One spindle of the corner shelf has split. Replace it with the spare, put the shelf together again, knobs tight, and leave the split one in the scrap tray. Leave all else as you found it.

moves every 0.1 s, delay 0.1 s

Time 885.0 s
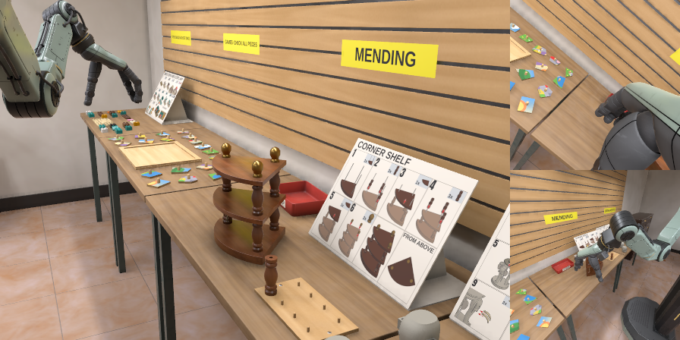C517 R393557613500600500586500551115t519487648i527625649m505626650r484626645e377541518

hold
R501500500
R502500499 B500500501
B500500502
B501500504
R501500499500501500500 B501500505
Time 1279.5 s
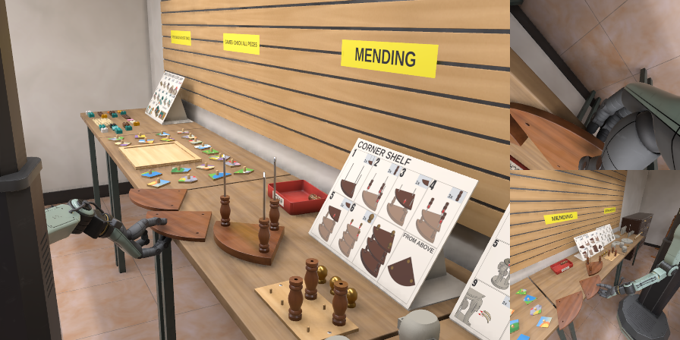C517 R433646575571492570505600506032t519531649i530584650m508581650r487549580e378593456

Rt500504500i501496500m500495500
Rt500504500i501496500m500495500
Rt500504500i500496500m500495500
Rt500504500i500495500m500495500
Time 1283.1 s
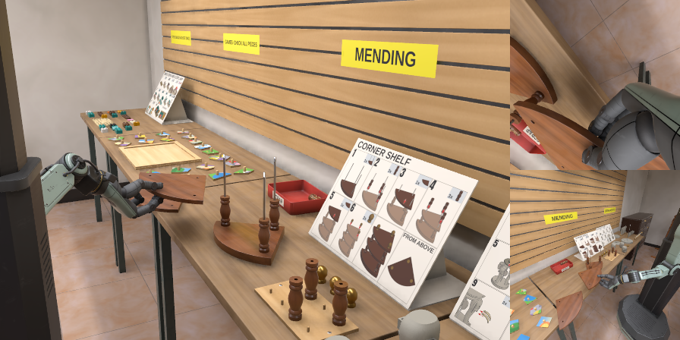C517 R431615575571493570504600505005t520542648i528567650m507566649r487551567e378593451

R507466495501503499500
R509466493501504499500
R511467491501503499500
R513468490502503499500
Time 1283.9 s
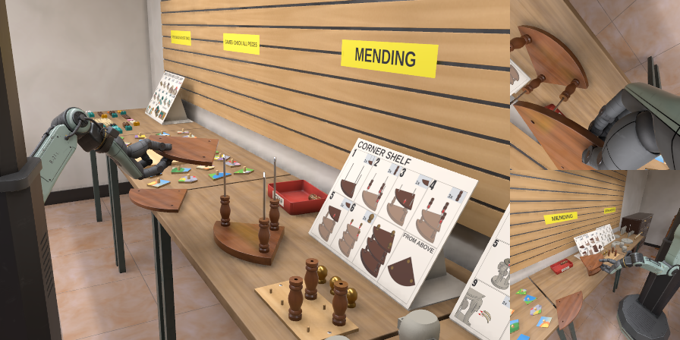C517 R441586567576492565505600506005t520542648i528567650m507565649r487551567e377593455

R529489484501504500500
R530493483501504500500t505548473i495476488m498477486
R530496483501504499500
R530498484501505499500
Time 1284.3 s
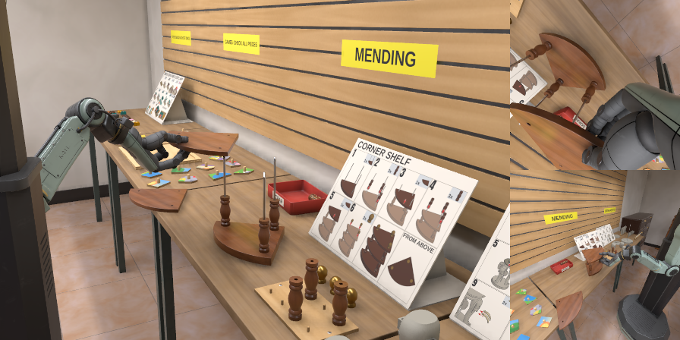C517 R454580560579492560505600507005t519542648i531566649m508566649r487551567e377593456

R530499485501505500500
R530500485501504500500
R530503484501504499500
R529506484
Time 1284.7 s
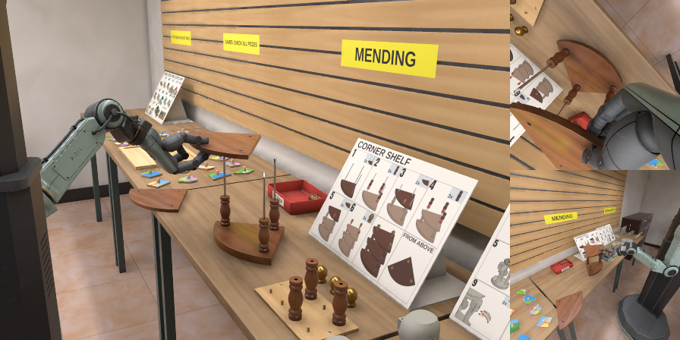C517 R468580553583491555506600508005t519542648i530566650m508566649r487551567e377593458

R527507485500502500500
R521509489500502500500
R513511492
R505507496
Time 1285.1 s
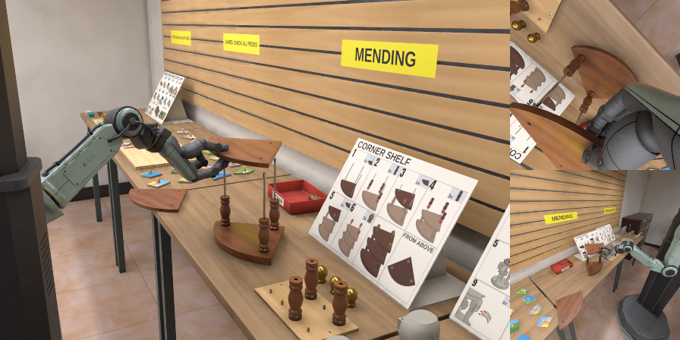C517 R480583547585491552506600508005t519542648i530566649m508566649r487551567e377593459

hold
hold
hold
R500500500
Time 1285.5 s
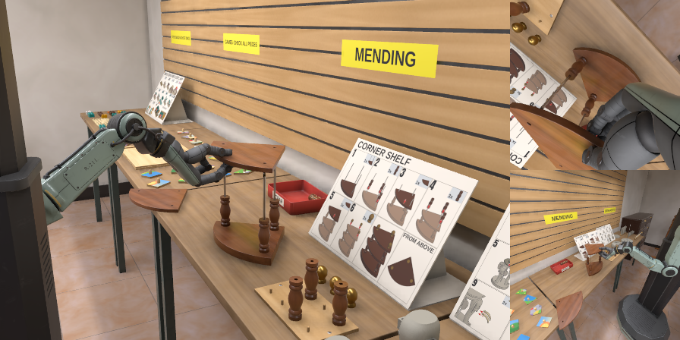C517 R481585546585491552506600508005t519542648i530566649m508566649r487551567e377593458

R500501500
R499503500499501499500
R499504500
R499504500499500499500
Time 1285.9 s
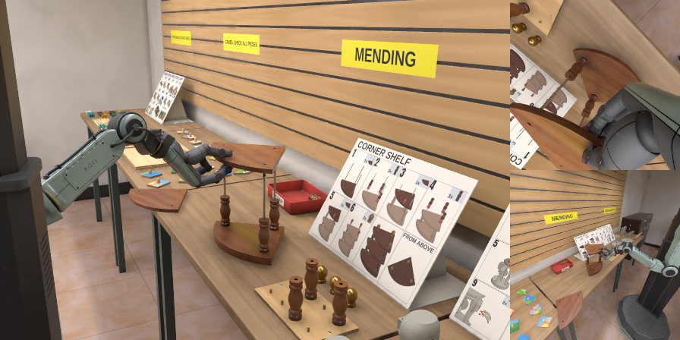C517 R481586546585491552507600507005t519542648i530566649m508566649r487551567e377593458

R500503499498500499500
R500502499
R500501500
hold
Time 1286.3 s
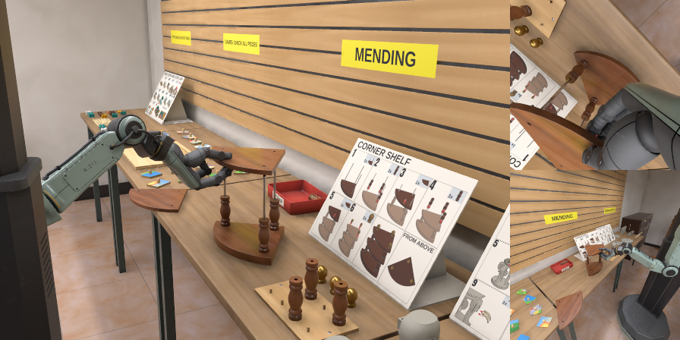C517 R481588546585491552508600505005t519542648i530566649m508566649r487551567e376593458

hold
hold
R500500500500501500500
hold
R500501500500501499500
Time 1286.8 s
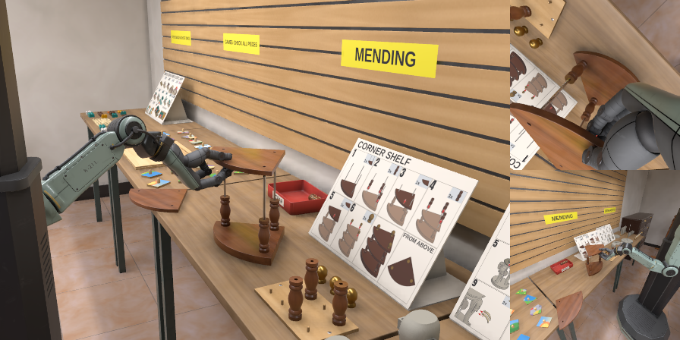C517 R481588546586492551507600504005t519542648i530566649m508566649r487551567e376593458

R501502499
R500502499
R500502500
R500502500
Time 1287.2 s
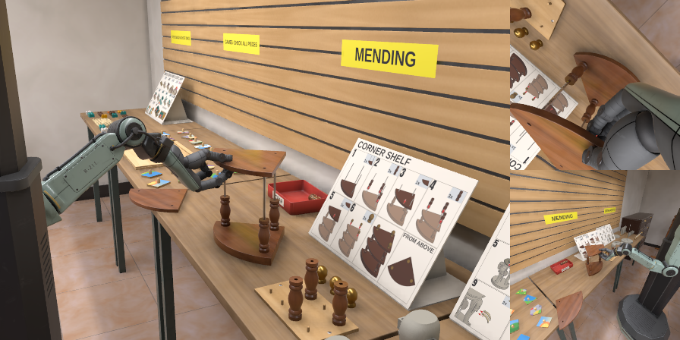C517 R481589546586491550508600504005t519542648i530566650m508566649r487551567e376593458

R500502500
hold
hold
hold
